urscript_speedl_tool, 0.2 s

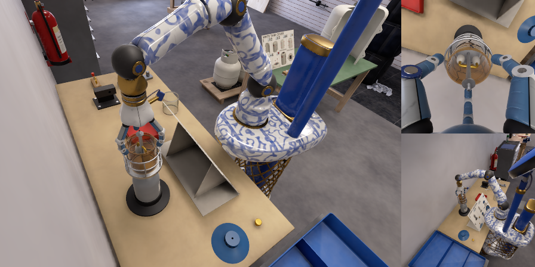R -131 496 444, 0 100 0, 40 0 -92, 98, tips 0 -59 147, 48 28 147, -48 28 147. Base. Camera 839, 7 71 70, 99 -10 0

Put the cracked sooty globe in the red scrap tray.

speedl(in_tool([-0.001, 0.000, 0.046, 0.00, 0.00, 0.00]), a=5)
rq_move(70)
set_thumb([0.000, 0.000, 0.000])
set_index([0.000, 0.000, 0.000])
set_middle([0.000, 0.000, 0.000])
set_base([0.000, 0.000, 0.00])
